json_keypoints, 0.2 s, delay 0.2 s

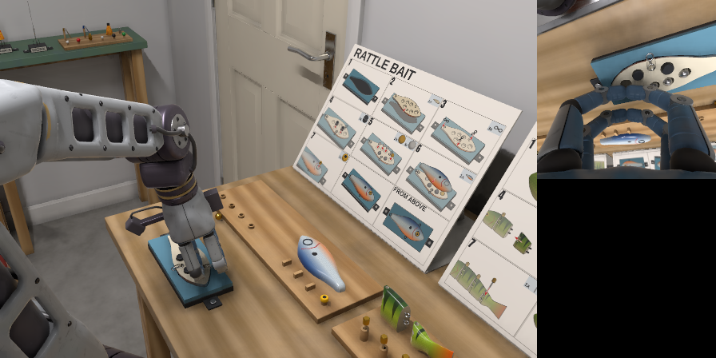R 542 123 36, 24 -6 -97, 26 97 0, 0, tips 18 -7 130, 18 6 130, -18 6 132, -18 -6 132. Camera 292 -506 589, 43 75 -50, 87 -49 0
{"arm": {"points": [513.1, 130.1, 152.3, 539.6, 113.1, 36.1, 544.7, 132.4, 36.2], "thumb": [18.4, -6.6, 130.5], "index": [18.4, 6.2, 130.5], "middle": [-18.4, 6.0, 131.8], "ring": [-18.4, -5.8, 131.5]}}

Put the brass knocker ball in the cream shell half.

{"arm": {"points": [522.0, 159.4, 172.4, 555.5, 132.7, 58.7, 563.6, 170.0, 58.7], "thumb": [18.4, -18.3, 131.8], "index": [18.4, 18.2, 130.6], "middle": [-18.4, 17.3, 131.1], "ring": [-18.4, -18.1, 130.8]}}
